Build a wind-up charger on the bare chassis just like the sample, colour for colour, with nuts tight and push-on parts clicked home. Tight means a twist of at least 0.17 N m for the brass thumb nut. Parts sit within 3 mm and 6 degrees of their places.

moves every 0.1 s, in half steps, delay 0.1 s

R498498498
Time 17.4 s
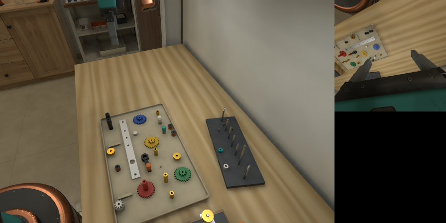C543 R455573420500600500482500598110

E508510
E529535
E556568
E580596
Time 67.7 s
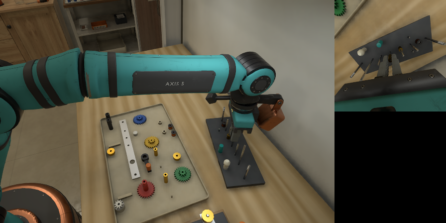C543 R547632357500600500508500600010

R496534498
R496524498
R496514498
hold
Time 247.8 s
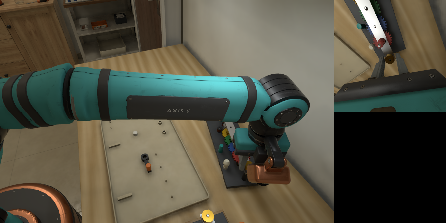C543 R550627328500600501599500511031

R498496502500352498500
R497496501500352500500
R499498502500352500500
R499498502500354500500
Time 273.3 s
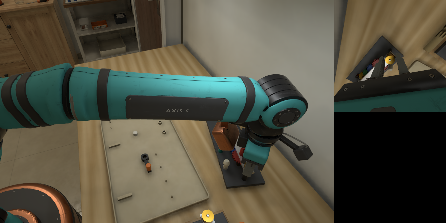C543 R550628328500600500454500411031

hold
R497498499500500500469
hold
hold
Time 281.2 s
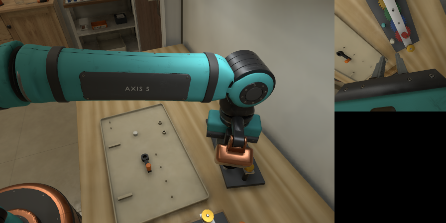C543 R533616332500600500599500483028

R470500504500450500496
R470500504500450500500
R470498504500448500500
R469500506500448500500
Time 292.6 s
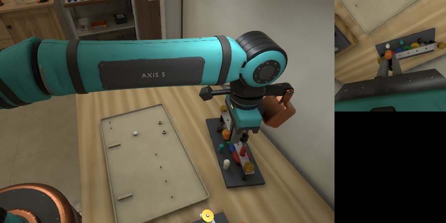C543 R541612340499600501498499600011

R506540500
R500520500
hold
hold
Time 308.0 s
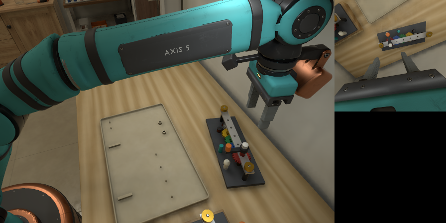C543 R550590340500600500491500600060

hold
hold
hold
hold
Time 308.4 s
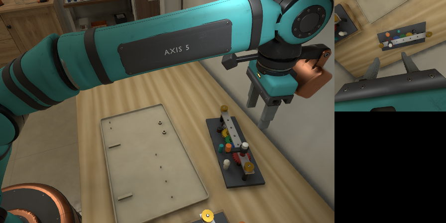C543 R550590340500600500491500600060

hold
hold
hold
hold
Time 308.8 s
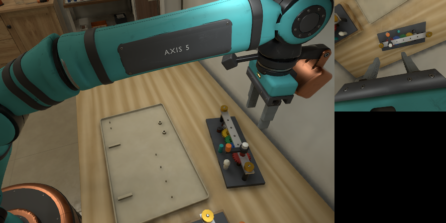C543 R550590340500600500491500600060

done
